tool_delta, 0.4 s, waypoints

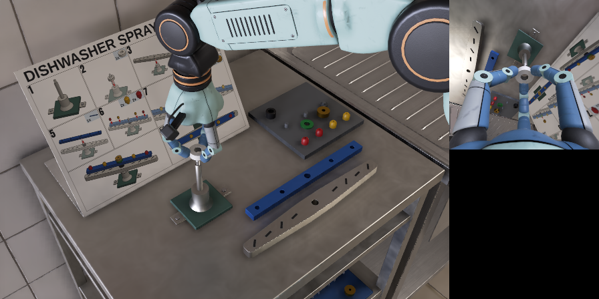R -59 620 640, 0 100 0, -61 0 79, 25, tips 0 -20 146, 18 10 146, -19 10 146. Camera 775, -1 70 72, 100 2 0

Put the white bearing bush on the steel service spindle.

R500500513500500500485t500511496i485493493m514492493
